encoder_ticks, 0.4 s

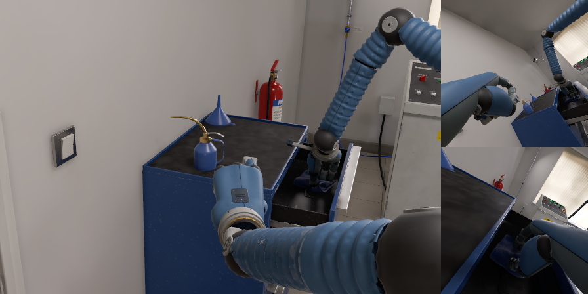R joints 118 27 -3 99 78 50 -17, 599 -683 31, 9 -15 -98, -8 -99 15, 42, tips 29 70 194, 37 138 200, 7 137 200, -22 138 194. L joints 107 49 47 105 -114 31 23, 687 68 292, 32 -70 -64, -27 58 -77, 0, tips 56 -124 151, 50 -175 193, 10 -64 104, -18 -60 95. Torso joints 333. Camera 411 1042 840, 30 -88 -37, -94 -33 4
3393,2357,2019,3172,2940,2615,1854,42,29,70,194,37,138,200,7,137,200,-22,138,194,3268,2604,2587,3247,751,2405,2313,0,56,-124,151,50,-175,193,10,-64,104,-18,-60,95,333

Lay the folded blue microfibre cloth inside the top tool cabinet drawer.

3398,2368,2018,3175,2931,2601,1858,46,29,67,196,37,138,200,7,138,200,-22,138,194,3268,2604,2587,3247,751,2405,2313,0,56,-124,151,51,-175,194,10,-64,103,-18,-61,95,333
